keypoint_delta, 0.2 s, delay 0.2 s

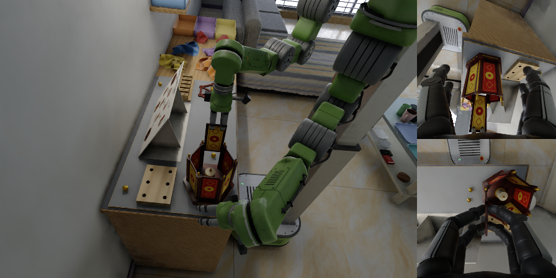R 75 546 567, 0 100 -1, -4 -1 -100, 0, tips 18 -6 145, 18 7 146, -18 6 145, -18 -7 145. L 101 639 297, -10 87 49, -98 0 -20, 126, tips 18 74 147, 18 -74 147, -18 -74 147, -18 74 147. Base. Camera 1645, 6 74 67, 100 -8 0

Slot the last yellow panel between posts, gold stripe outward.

R500511499t500530479i500458467m500459467r500541468 L500500500t500500500i500500500m500500500r500500500 B500500500
